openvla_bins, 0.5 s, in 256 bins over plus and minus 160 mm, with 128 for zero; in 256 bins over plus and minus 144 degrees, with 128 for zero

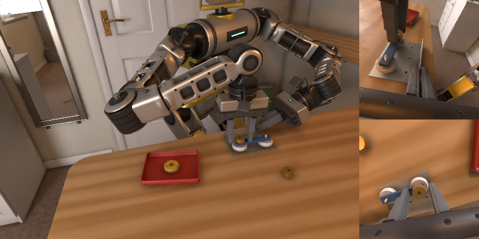R 159 46 619, 9 85 51, -100 9 1, 39. L 235 19 691, -84 52 15, -15 -49 86, 3. Base. Camera 1189, -9 -86 -51

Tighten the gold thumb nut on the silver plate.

128 128 128 123 79 99 90 128 128 128 128 128 128 1 128 128 128
